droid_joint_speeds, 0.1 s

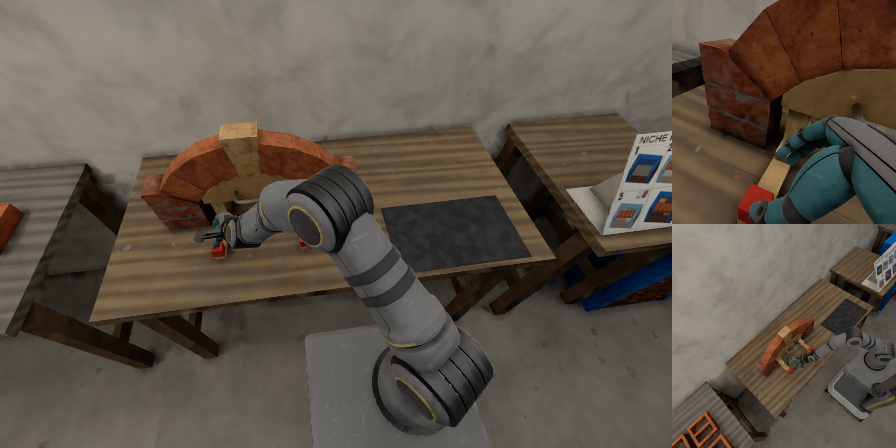R joints -33 48 11 96 32 -15 15, 480 405 105, 0 57 -82, 100 0 -1, 50, tips 13 10 105, 18 71 105, 4 74 105. Torso joints 570. Base. Head -8 55. Camera 11 150 771, 57 -8 -82, -14 -99 0

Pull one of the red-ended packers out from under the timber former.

[0.00, 0.03, 0.01, -0.01, -0.01, -0.03, 0.00, 0.33, 0.000, 0.000, 0.000, 0.000, 0.000, 0.000, 0.000, 0.000, 0.000, 0.000, 0.000, 0.000, 0.00, 0.00, 0.00]
